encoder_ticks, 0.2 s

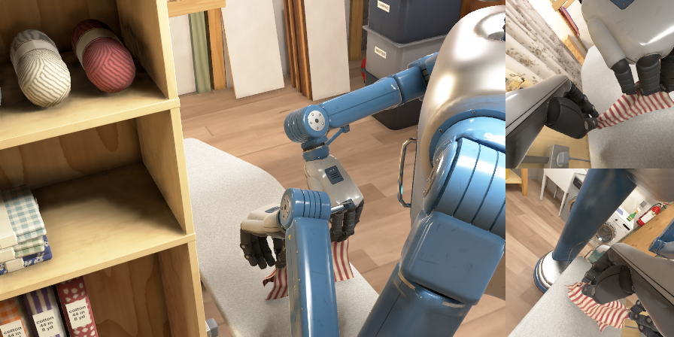R joints 27 56 -53 128 88 -89 -81, 366 -220 1051, 4 -4 -100, -79 62 -6, 0, tips 22 57 177, 31 75 179, 6 72 177, -18 70 173, -39 73 155. L joints 16 21 -56 129 8 -81 27, 476 -77 1050, 5 -5 -100, -79 61 -7, 0, tips 21 -54 176, 31 -71 178, 6 -71 176, -17 -70 172, -39 -73 155. Torso joints 641. Camera 84 985 2028, 32 -78 -54, -93 -36 -5
2360,2689,1449,3509,3047,1038,1123,0,22,57,177,31,75,179,6,72,177,-18,70,173,-39,73,155,2230,2284,1415,3513,2144,1125,2360,0,21,-54,176,31,-71,178,6,-71,176,-17,-70,172,-39,-73,155,641

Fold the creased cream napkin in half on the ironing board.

2360,2686,1448,3523,3051,1036,1140,0,23,75,170,29,64,175,6,68,176,-18,70,173,-39,73,155,2228,2291,1417,3531,2149,1109,2360,0,23,-69,170,29,-59,174,6,-71,176,-17,-70,172,-39,-73,155,641
